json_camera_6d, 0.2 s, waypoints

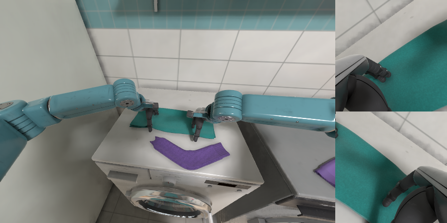R 120 74 492, -18 78 60, 14 -59 80, 79, tips 15 -12 123, 21 59 125, 5 105 125. L -66 42 528, 16 81 56, -14 58 -80, 96, tips 15 12 123, 21 -106 124, 4 -107 125. Base. Head 9 40. Camera 398, 0 -76 -64
{"right": {"position": [0.120, 0.074, 0.492], "rotation": [-0.973, -0.229, 0.001, 0.139, -0.587, 0.798], "gripper": 0.079, "thumb": [0.015, -0.012, 0.123], "index": [0.021, 0.059, 0.125], "middle": [0.005, 0.105, 0.125]}, "left": {"position": [-0.066, 0.042, 0.528], "rotation": [0.977, -0.049, -0.207, -0.140, 0.582, -0.801], "gripper": 0.096, "thumb": [0.015, 0.012, 0.123], "index": [0.021, -0.106, 0.124], "middle": [0.004, -0.107, 0.125]}, "base": [0.000, 0.000, 0.000], "head": [0.149, 0.701]}

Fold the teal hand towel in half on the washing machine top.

{"right": {"position": [0.121, 0.073, 0.494], "rotation": [-0.973, -0.230, 0.002, 0.139, -0.582, 0.801], "gripper": 0.080, "thumb": [0.015, -0.012, 0.123], "index": [0.021, 0.059, 0.125], "middle": [0.005, 0.106, 0.125]}, "left": {"position": [-0.065, 0.041, 0.533], "rotation": [0.977, -0.051, -0.208, -0.140, 0.580, -0.803], "gripper": 0.096, "thumb": [0.015, 0.012, 0.123], "index": [0.021, -0.106, 0.124], "middle": [0.004, -0.108, 0.125]}, "base": [0.000, 0.000, 0.000], "head": [0.148, 0.701]}
